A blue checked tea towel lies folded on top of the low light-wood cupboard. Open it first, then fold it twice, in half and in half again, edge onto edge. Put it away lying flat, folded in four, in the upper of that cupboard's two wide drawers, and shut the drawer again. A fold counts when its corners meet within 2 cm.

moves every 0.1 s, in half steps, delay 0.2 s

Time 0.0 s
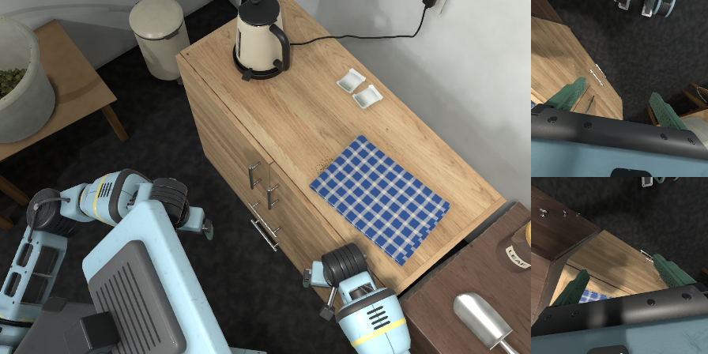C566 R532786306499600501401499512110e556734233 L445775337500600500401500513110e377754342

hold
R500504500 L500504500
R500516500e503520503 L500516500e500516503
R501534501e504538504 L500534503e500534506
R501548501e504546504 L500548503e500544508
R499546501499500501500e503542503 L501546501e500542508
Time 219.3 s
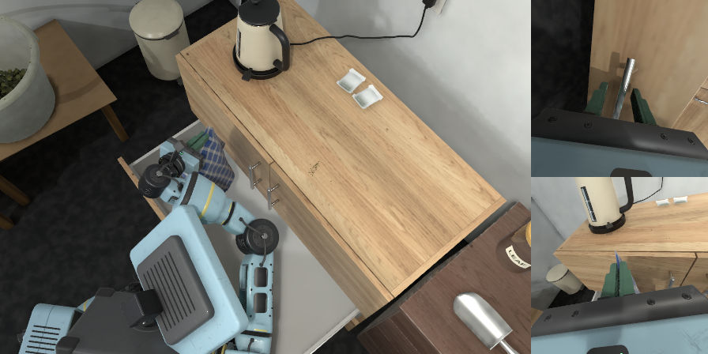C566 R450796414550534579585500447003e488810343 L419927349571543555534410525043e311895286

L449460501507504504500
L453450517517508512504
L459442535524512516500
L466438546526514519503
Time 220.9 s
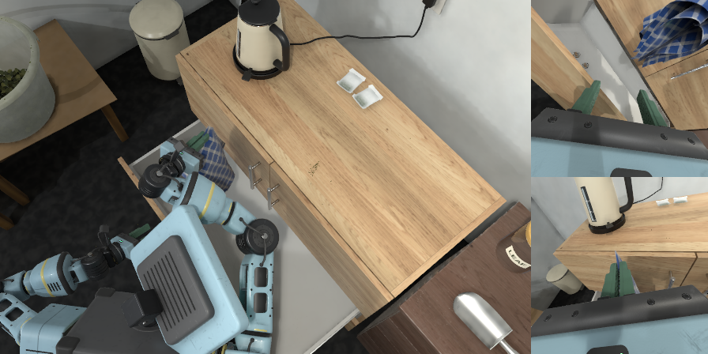C566 R450796414550534579585500447003e488810343 L400879372569534564568440458064e289860312

L526438514535508514500
L526436514533508515500
L525436512533506515500
L527438511533506515500
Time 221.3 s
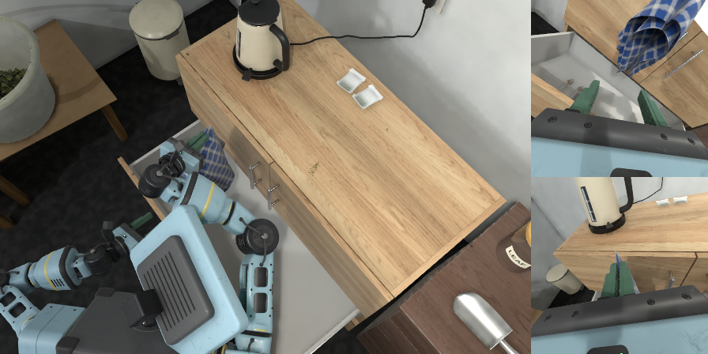C566 R450796414550534579585500447003e488810343 L406864376570523568571464440067e293860319

L525440512532506514500
L525444512529506514503
L520458509524504511500
L513472505515504508500
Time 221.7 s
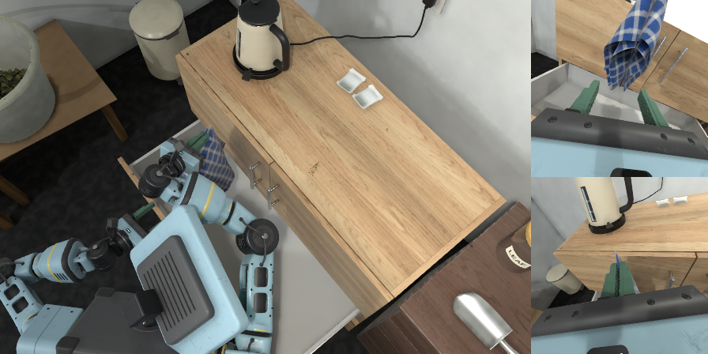C566 R450796414550534579585500447003e488810343 L411852378571515569571485431067e298857327

L506482503508502503500
L504488502506502500500
hold
L500500500501500501500
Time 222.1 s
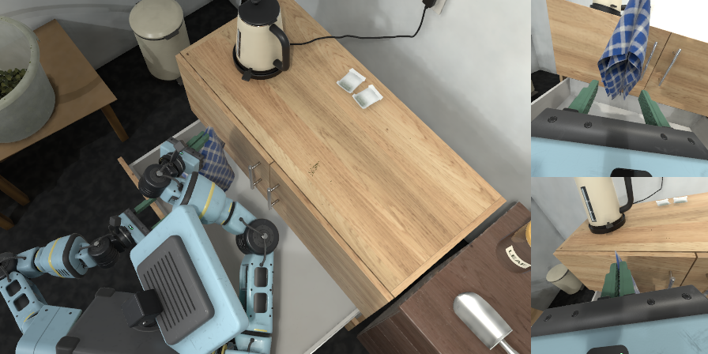C566 R450796414550534579585500447003e488810343 L414845379572510569570499428070e300855331

hold
hold
L500500500495502494500
R500498500 L501500501491502487503
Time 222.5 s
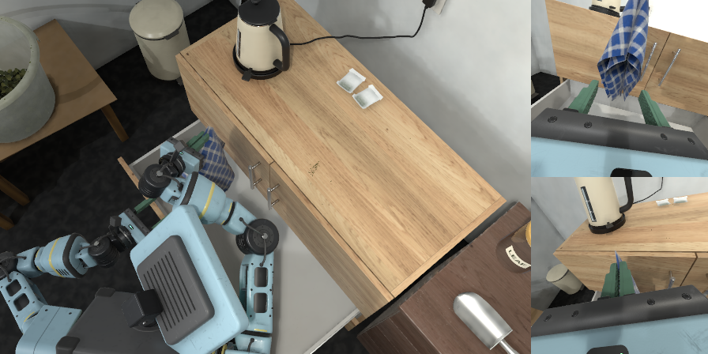C566 R450796414550534579585500447003e488810343 L414845380572510569569500428070e300855332

R500496500 L501502501486504480500
R500494500 L501502501482504473503
R500494500 L503502503480504470500
R500494500501502499500 L503500503480506470500
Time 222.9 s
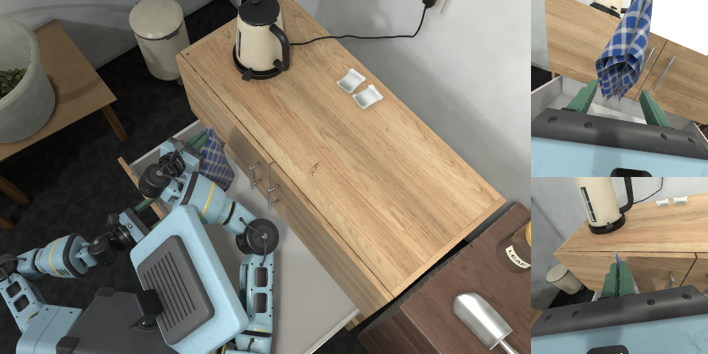C566 R451795414550534579585500447003e488810343 L415845380574507567567486427075e300856330

R500494500 L503500503480506470500
L500502503478506468505
R500496500 L501502501478506468500
R500494500 L503502503480504470500
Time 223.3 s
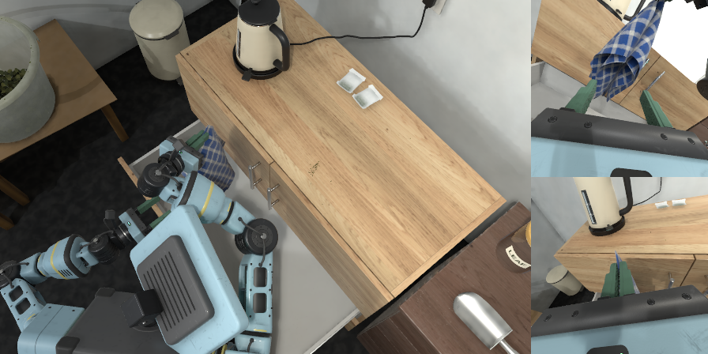C566 R450794414551534579584500446003e487809343 L415845380577501563559463428075e300863327

R499492499 L501500504480504470500
R500494500501502499500 L500500503478506468504
R500494500 L500502503478506468500
R500494500 L501502504478504468500
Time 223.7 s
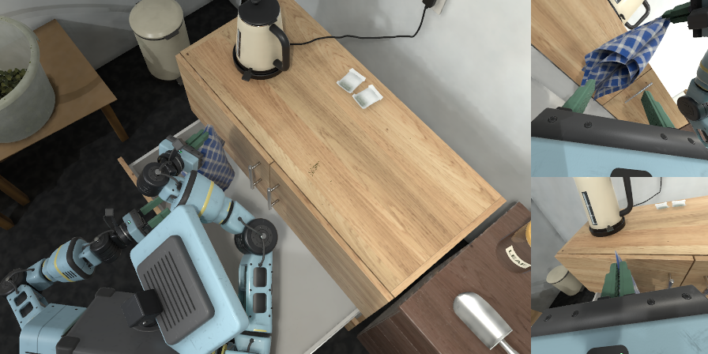C566 R450793414551534579584500446003e487809343 L416845381579491560543437435084e303871322

R500494500 L501500504480504470500
R500494500 L501500504480506470505
R499496499501500499500 L501500504478506468500
R499496499 L501500504478504468500
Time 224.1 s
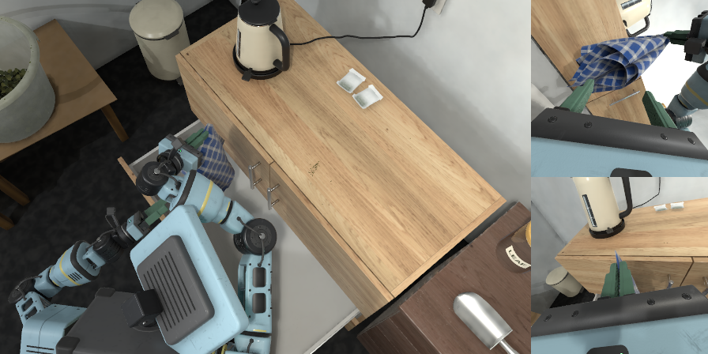C566 R451792414552533579584500445003e486808343 L416845382579483559523419446089e307880317

R500494500 L501500504478504468500
R500494500 L503500506480506470504
R500494500 L503500506480506470500
R500494500501502499500 L503500506480504470500
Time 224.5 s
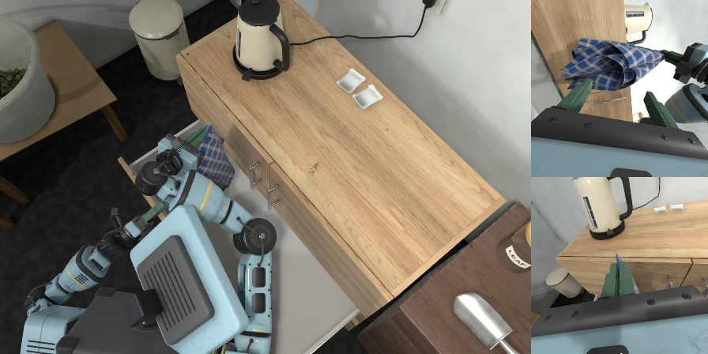C566 R451791414552532579584500445003e486807343 L416845383576474560500408460093e314888312

L504500507481504468500
R499496501 L505500509488504470506
L512498513505504470500
R500498500 L518494516519500471504
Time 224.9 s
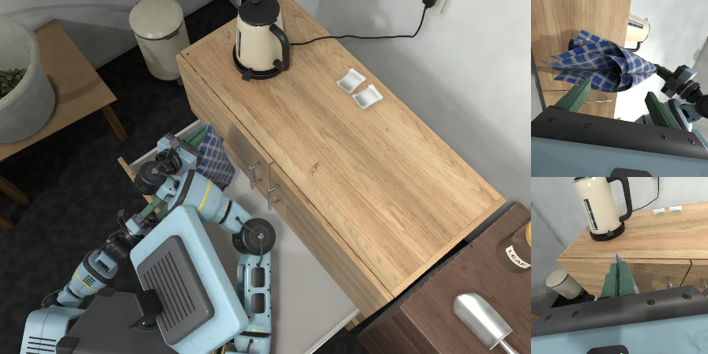C566 R450790414553531579583500444003e485807343 L417845384571466561477406474099e322896307

L523494519525500471500
L525492521525500471504
L525492521524500472500
L522492518522500477500
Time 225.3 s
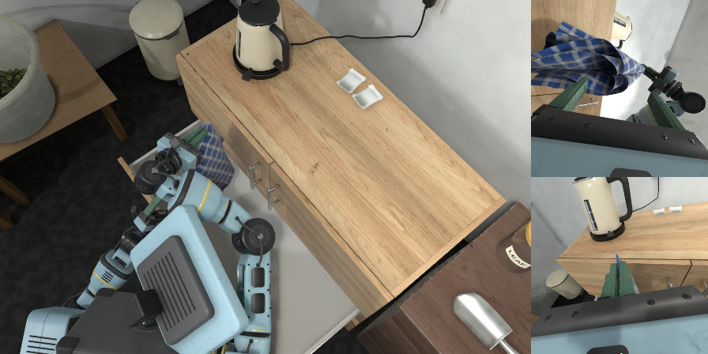C566 R450789414553531579583500444003e485806343 L420844388563446555459416465103e337902305

L515494513516500482500
L510498507509500489500
L506498503504500496500
L501500501
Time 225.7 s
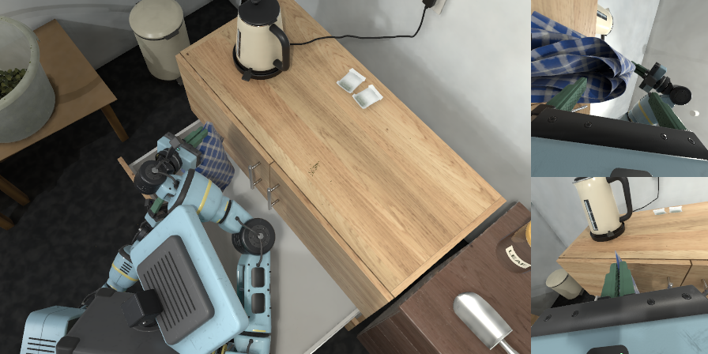C566 R450789414553531579583500444003e485806343 L425843391552428545445431453107e352903307

hold
hold
L511490509
L525480518
L533474521
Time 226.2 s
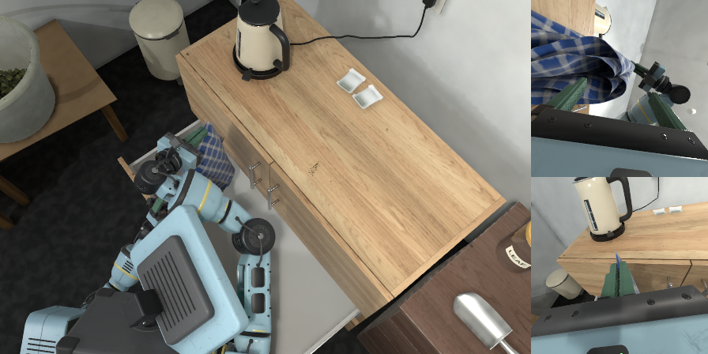C566 R450789414553531579583500444003e485806343 L426842392550426544444433451107e353903308

L533476521500498500500
L532474519
L530474521
L526472519
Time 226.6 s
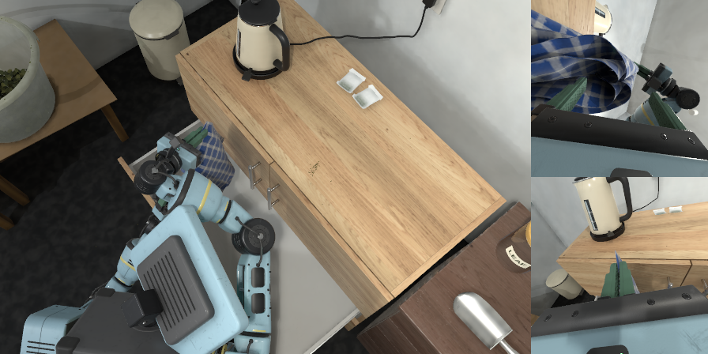C566 R450789414553531579583500444003e485806343 L432837396550425544444433451107e360901313

L525474518
L521474513
L518474513
L515472513
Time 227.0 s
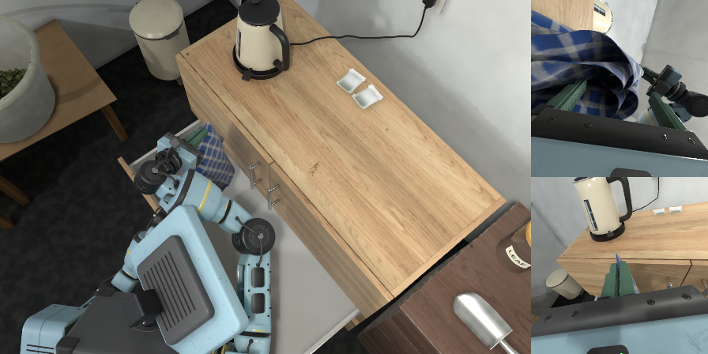C566 R450789414553531579583500444003e485806343 L438832400550425544444433451107e366898319

L514474512
L512474510
L511478509
L505486506
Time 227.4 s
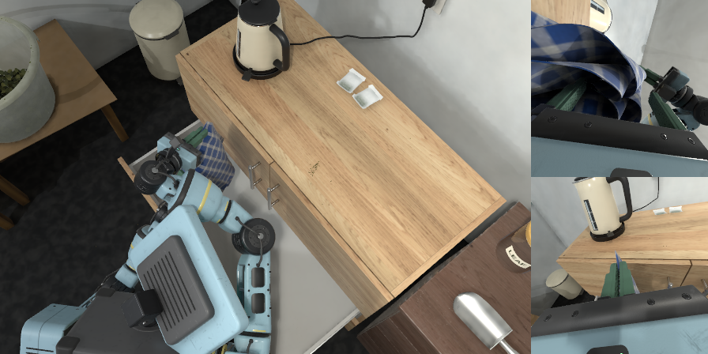C566 R450789414553531579583500444003e485806343 L441826403550425544444433451107e369895323

L501496501
hold
hold
hold
hold
